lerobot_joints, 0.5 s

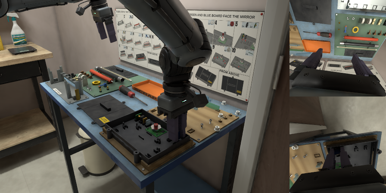R joints -20 38 -18 95 -43 -53 -22, 228 -334 39, 1 -4 -100, -100 -3 0, 19. L joints -22 -1 -4 125 -34 -93 31, 323 170 235, 19 -2 -98, 12 99 0, 94. Torso joints 727. Base. Camera -147 -679 385, 56 72 -41, 78 -62 -3
{"right_j1.pos": -20.3, "right_j2.pos": 38.3, "right_j3.pos": -18.4, "right_j4.pos": 94.8, "right_j5.pos": -42.8, "right_j6.pos": -53.0, "right_j7.pos": -21.5, "right_grip.pos": 21, "left_j1.pos": -21.9, "left_j2.pos": -0.7, "left_j3.pos": -4.4, "left_j4.pos": 125.3, "left_j5.pos": -34.4, "left_j6.pos": -93.0, "left_j7.pos": 30.8, "left_grip.pos": 100, "t1.pos": 727.3, "forward.pos": 0.0, "left.pos": 0.0, "turn_left.pos": 0.0}

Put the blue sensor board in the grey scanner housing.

{"right_j1.pos": -19.7, "right_j2.pos": 37.6, "right_j3.pos": -19.3, "right_j4.pos": 92.6, "right_j5.pos": -40.6, "right_j6.pos": -52.3, "right_j7.pos": -22.3, "right_grip.pos": 18, "left_j1.pos": -21.9, "left_j2.pos": -0.7, "left_j3.pos": -4.4, "left_j4.pos": 125.3, "left_j5.pos": -34.4, "left_j6.pos": -93.0, "left_j7.pos": 30.8, "left_grip.pos": 100, "t1.pos": 727.3, "forward.pos": 0.0, "left.pos": 0.0, "turn_left.pos": 0.0}
